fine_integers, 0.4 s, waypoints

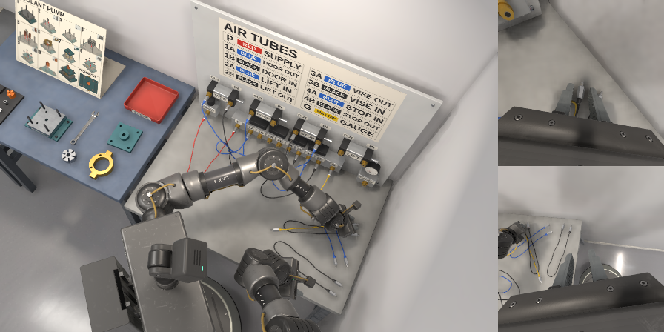R 408 -118 279, 43 -21 -88, -43 -90 0, 28. L 741 75 26, 63 -4 -78, -6 -100 0, 28. Base. Camera 110 -330 1692, 18 40 -90, 94 -32 5
40806,-11831,27933,28695,-6553,7262,2791,74108,7461,2607,29446,-967,10386,2840,0,0,0

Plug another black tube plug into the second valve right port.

40794,-11770,27913,28694,-6554,7266,2791,74124,7441,1817,29414,-986,10440,40,3,-2,-4
